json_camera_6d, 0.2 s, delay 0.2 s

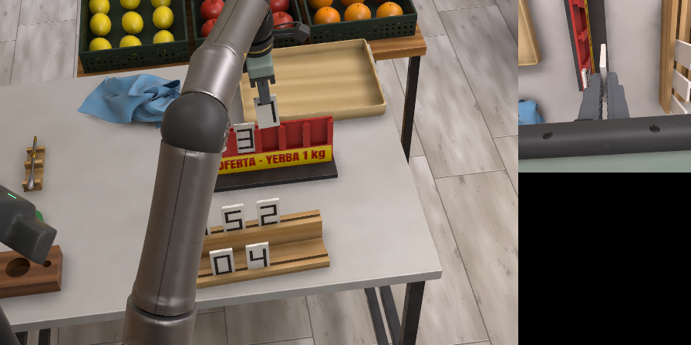R 11 -151 1625, 13 67 73, 12 72 -68, 5. Camera 1356, -6 -68 -74
{"arm": {"position": [0.011, -0.151, 1.625], "rotation": [0.984, -0.178, -0.012, 0.122, 0.722, -0.681], "gripper": 0.005}}

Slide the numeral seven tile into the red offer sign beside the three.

{"arm": {"position": [0.010, -0.161, 1.670], "rotation": [0.984, -0.177, -0.024, 0.114, 0.726, -0.679], "gripper": 0.000}}
